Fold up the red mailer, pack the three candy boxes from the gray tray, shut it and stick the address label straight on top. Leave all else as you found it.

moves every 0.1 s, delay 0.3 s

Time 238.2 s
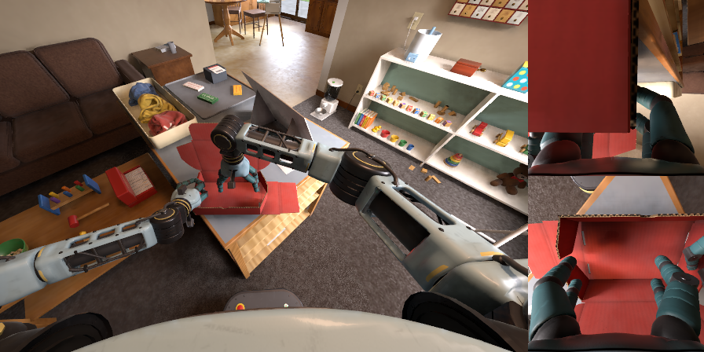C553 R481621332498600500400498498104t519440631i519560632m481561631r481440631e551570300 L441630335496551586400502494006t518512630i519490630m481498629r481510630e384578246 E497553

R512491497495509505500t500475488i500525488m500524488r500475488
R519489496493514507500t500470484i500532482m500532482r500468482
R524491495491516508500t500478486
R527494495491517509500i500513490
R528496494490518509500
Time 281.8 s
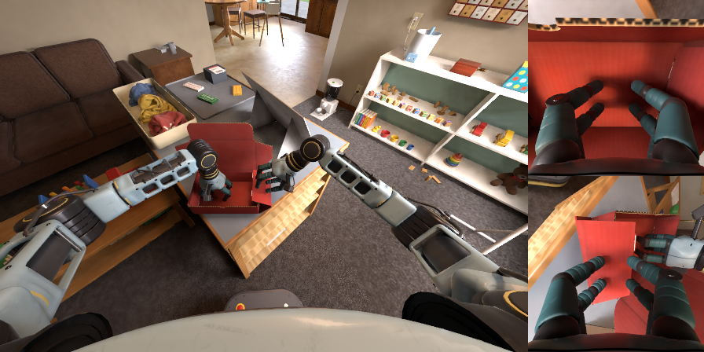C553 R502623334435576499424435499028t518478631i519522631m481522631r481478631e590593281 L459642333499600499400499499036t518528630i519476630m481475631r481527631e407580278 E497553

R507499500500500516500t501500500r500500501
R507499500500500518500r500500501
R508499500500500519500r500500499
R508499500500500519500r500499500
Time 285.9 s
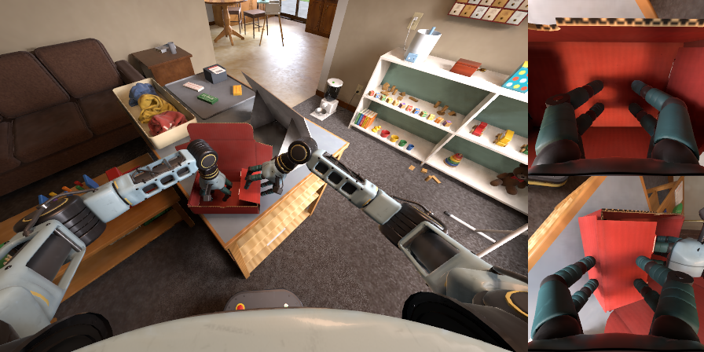C553 R494626334438579499421438499052t519466630i519534631m481534631r481466631e584594283 L459642333499600499400499499036t518528630i519476630m481475631r481527631e407580278 E497553

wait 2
R498502500500500496500r500501500
R497502500500500492500t499501500
R496503500500500487500
R495504500500500483500
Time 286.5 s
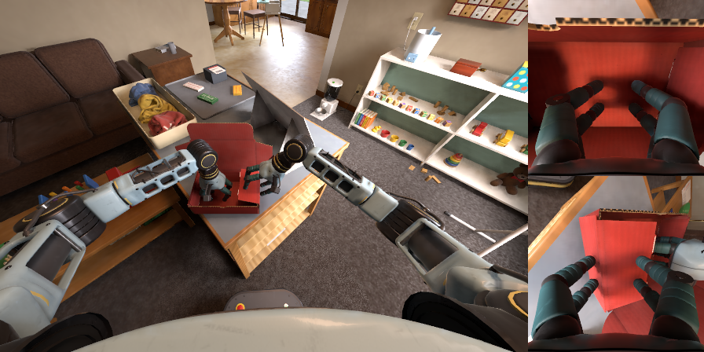C553 R494626334441581499419441499053t519465631i519534631m481534631r481466631e582593284 L459642333499600499400499499036t518528630i519476630m481475631r481527631e407580278 E497553

R495505500500500480500
R495505500500500479500
R496505500500500479500m500500501
R496506500500500479500
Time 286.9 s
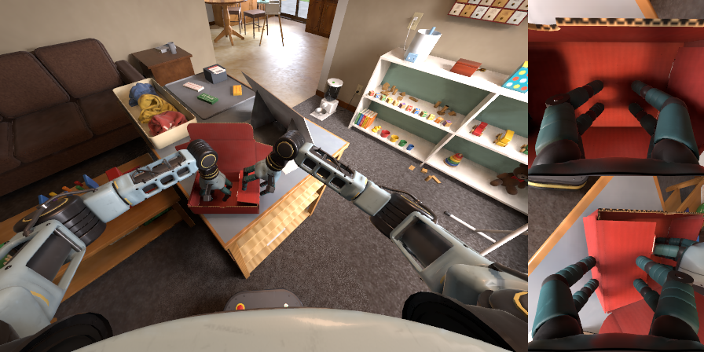C553 R493627334453588499412453499052t518466631i519534631m481534631r481466631e579591288 L459642333499600499400499499036t518528630i519476630m481475631r481527631e407580278 E497553

R497506500500500478500
R497507500500500479500
R498509500500500481500m500501500
R499511500501500485500
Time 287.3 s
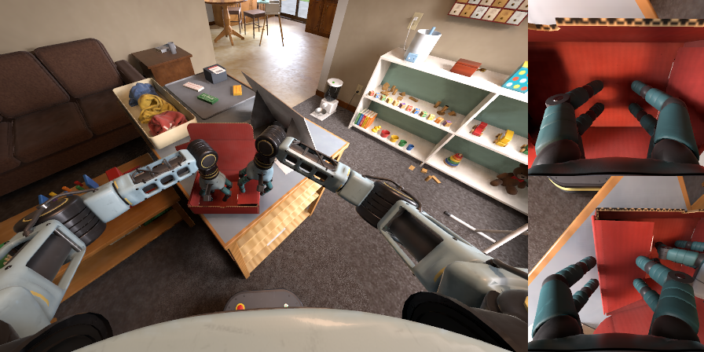C553 R492629334475597499403475499052t518466631i519534631m481534631r481466631e570586293 L459642333499600499400499499036t518528630i519476630m481475631r481527631e407580278 E497553

R501511500
R503511500
hold
hold
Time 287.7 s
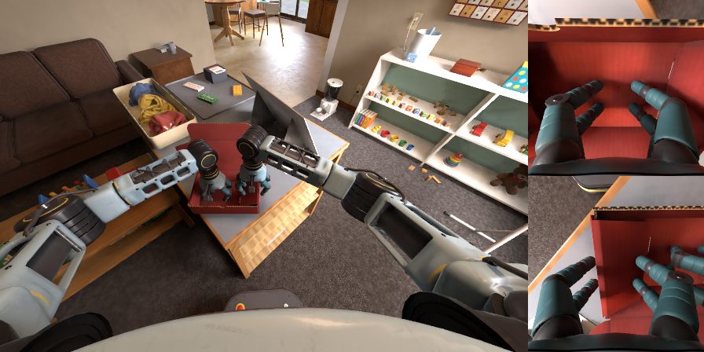C553 R492631334496600499400496499052t518466631i519534631m481533631r481466631e561582296 L459642333499600499400499499036t518527630i519475630m481475631r481527631e407580278 E497553

hold
Rm500501500
Ri500500501
hold
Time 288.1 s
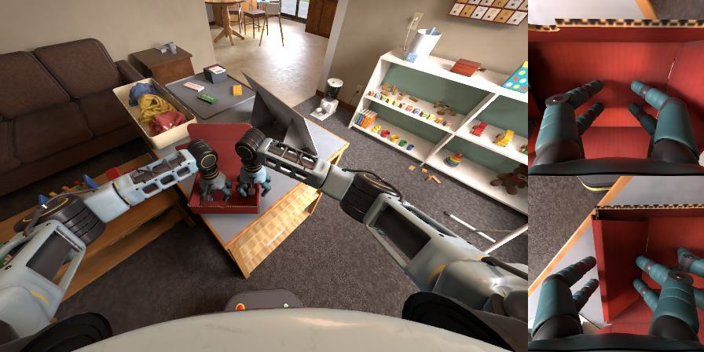C553 R493633334498600500400498499052t518466631i519534631m481534631r481466631e560583296 L459642333499600499400499499036t518527630i519475630m481475631r481527631e407580278 E497553

R501502500501500499500t500505500r500505500
R501502500505500499500e505497501
R502502501510500499500t500505500r500505500
R503501501516500500500t500502499i500495499m500495499r500504499
R503501501520500500500t500504498i500490498m500490498r500507498
R503500500522500500500t500505498i500488498m500489498r500508498
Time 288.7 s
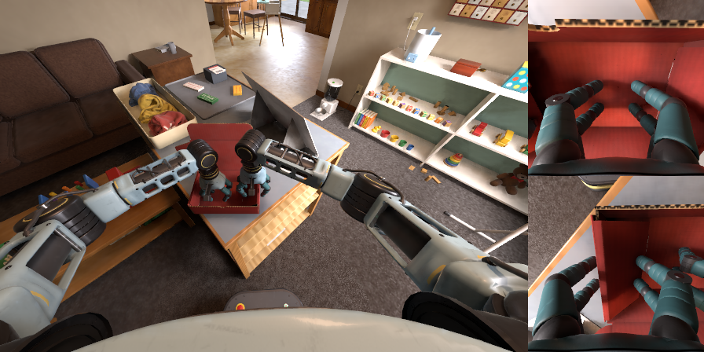C553 R493633334498600503400498499048t518470631i519534631m481535631r481470631e560583296 L459642333499600499400499499036t518527630i519475630m481475631r481527631e407580278 E497553

R503500500523500500500t500505499m500492499r500507499
R503499500523500500500t500504500i500490499m500495500r500505500
R502498500523500500500t500503500i500490499m500496500r500505499
R502498501522500500500
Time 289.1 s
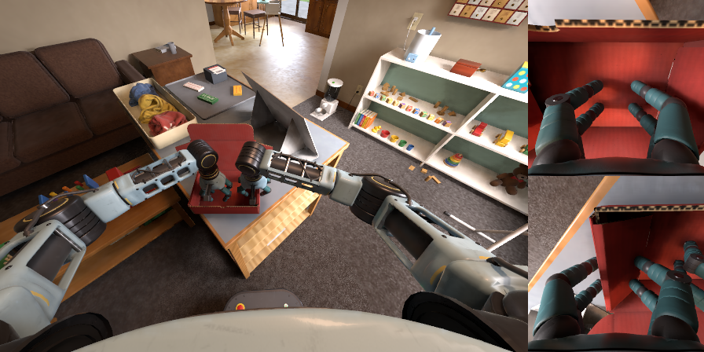C553 R494633335498597525400498498039t518475629i519531631m481526630r481476630e565584295 L459642333499600499400499499036t518527630i519475630m481474631r481527631e407580278 E497553

R501497501522500500500i500493499
R501497501523500499500t500500501i500497499m500502500r500501500
R500497501523500499500t500498501i500498500m500504501r500499501
R500497500523500500500i500500501m500505501r500497501
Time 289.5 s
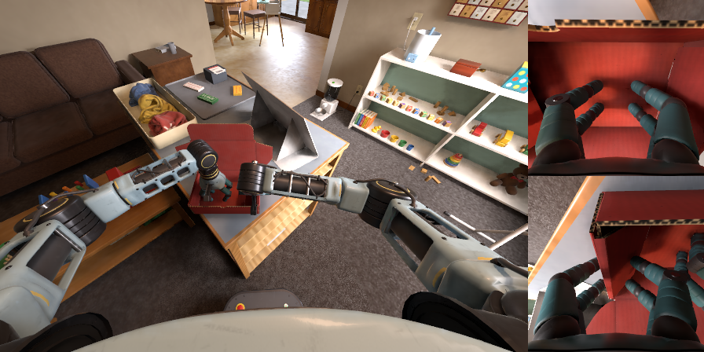C553 R495632336497587549400498498032t518478630i519526630m481521630r481479630e570585294 L459642333499600499400499499036t518527630i519475630m481474631r481527631e407580278 E497553

R501497500523500500500t500495501i500501501m500504501r500494501
R501498500523500500500m500503501
R501498500521500500500
R501498500517500500500e497500500
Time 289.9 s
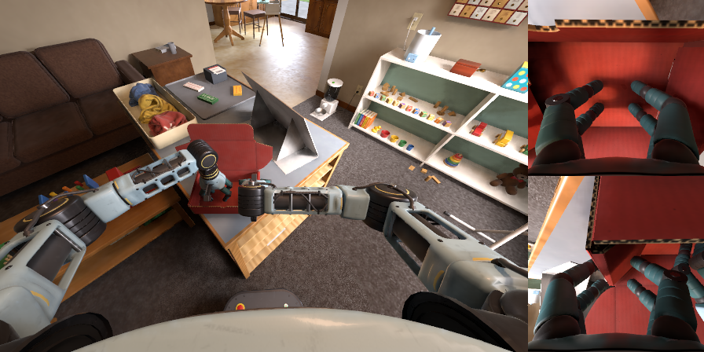C553 R495629336497571570400499498034t518477631i519527631m481525630r481477630e571587293 L459642333499600499400499499036t518527630i519475630m481474631r481527631e407580278 E497553

R501498500512500500500i500498500
hold
hold
Ri500497500
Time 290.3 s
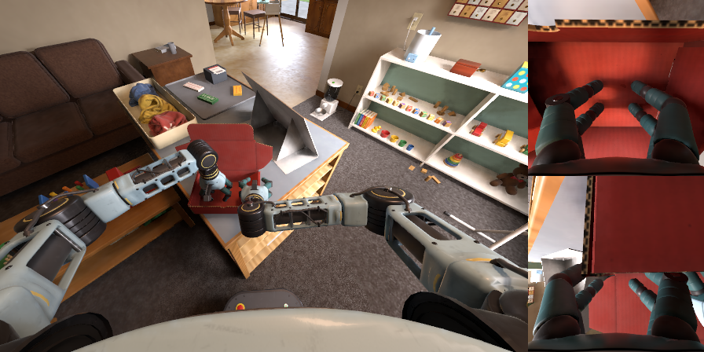C553 R495628337497554584400499497039t518473631i519529631m481527631r481473631e571588292 L459643333499600499400499499036t518527630i519475630m481474631r481527631e407580278 E497553

R500502501
Ri500496499
R501502501t500505500i500498499m500495500r500504500
R504502500i500499500
R507502500t500505500m500495500r500504500
R507502500t500505500i500499500m500495500r500504500
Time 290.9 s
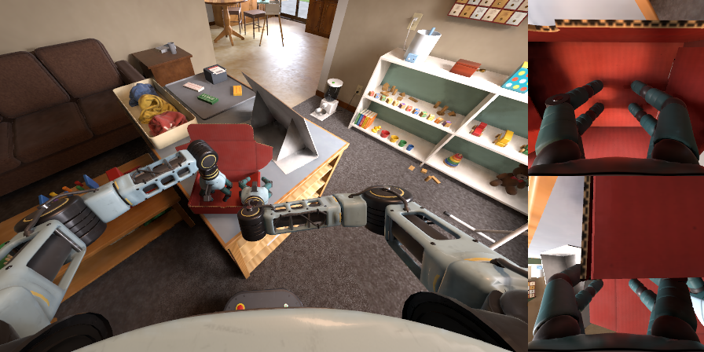C553 R495628337497551586400499497039t518473631i519528631m481527631r481473631e571588292 L459643333499600499400499499036t518527630i519475630m481474631r481527631e407580278 E497553

Rt500505500i500499499m500495500r500504500
Rt500505500i500499499m500495500r500504500
Rt500505500i500499499m500495500r500504500
Rt500505500i500499500m500495500r500504500
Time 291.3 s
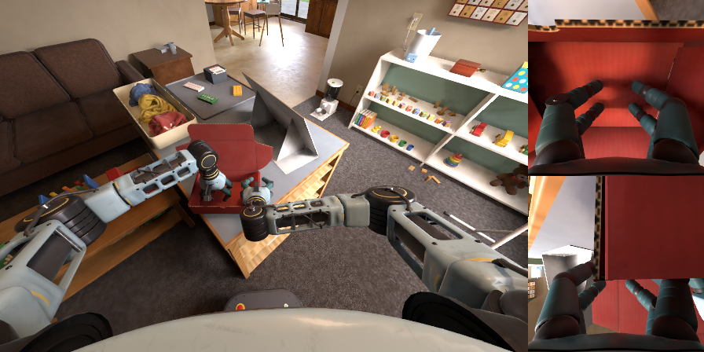C553 R496628337497551586400499497036t518480631i519532632m481521631r481478631e572588292 L459643333499600499400499499036t518527630i519475630m481474631r481527631e407580278 E497553

Rt500505500i500499500m500495500r500504500
Ri500499500m500495500r500504500
Rt500500499i500499500m500495500r500504500
Ri500499500m500495500r500504500
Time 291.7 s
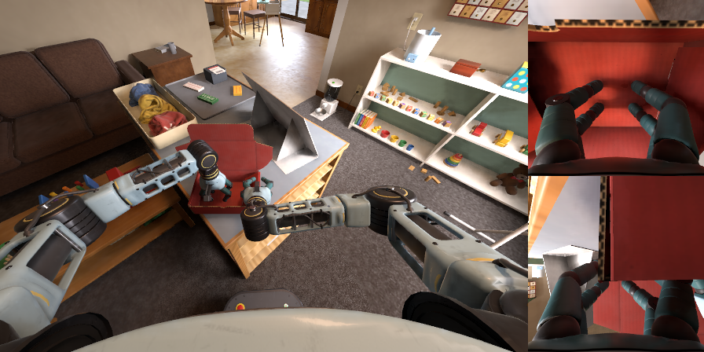C553 R497628337497551586400499497032t518486631i519534631m481515631r481482631e573588292 L459643333499600499400499499036t518527630i519475630m481475631r481527631e407580278 E497553

Rm500495500r500499500
R500501500m500495500
Rm500499500r500501500
Rt500504499i500493499m500495497r500507498
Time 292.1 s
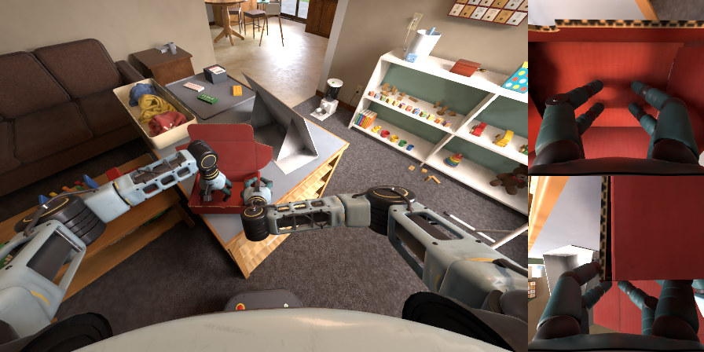C553 R497628337497551586400499497033t518486631i519535631m481509631r481487631e573588292 L459643333499600499400499499036t518527630i519475630m481475631r481527631e407580278 E497553

Rt500507498i500488498m500491495r500512496
R501501500t500507497i500487498r500511496
Rt500507498i500488498m500493497
R501501500t500505499i500494500m500496499r500504499
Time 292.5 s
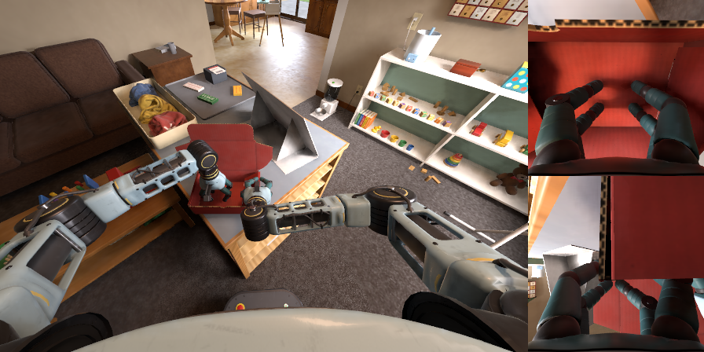C553 R497628337497551586400499497031t518486631i519534631m481505630r481489630e573588292 L459643333499600499400499499036t518527630i519475630m481475631r481527631e407580278 E497553

Rt500505498i500494499m500495498r500505498
Rt500502499i500498500m500498499r500502499
Rm500499499
Rr500502500
R500502500t500505498i500492498m500494497r500507497
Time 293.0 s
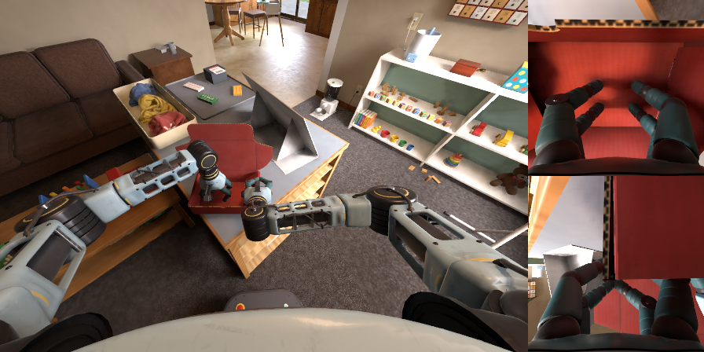C553 R497628337497551586400499497026t518488630i519530631m481504629r481491630e573588292 L459643333499600499400499499036t518527630i519475630m481475631r481527631e407580278 E497553

R499503500t500509496i500485497m500487494r500513494
R498504500t500515493i500476493m500480488r500520489
Rt500513494i500479494m500482489r500518490
Rt501514493i500482494m500481488r500520489
